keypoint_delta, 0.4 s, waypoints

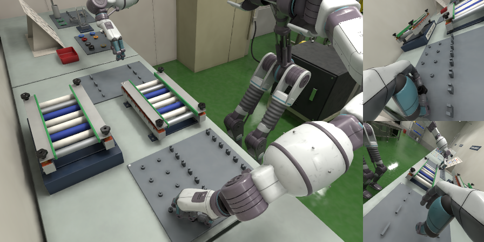R -330 597 1213, 0 100 0, 53 0 -85, 52, tips 21 22 153, 34 94 155, 9 94 154. L 36 724 385, -4 100 1, 94 4 -35, 13, tips 24 -34 132, 26 -81 135, 9 -54 87. Base. Camera 723, 0 66 76, 100 0 0

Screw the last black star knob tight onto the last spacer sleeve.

R501493482522502502514496498t500500500i500499500m500499500 L499493500490499505515500496t500497499i501505499m500500494 B500500500
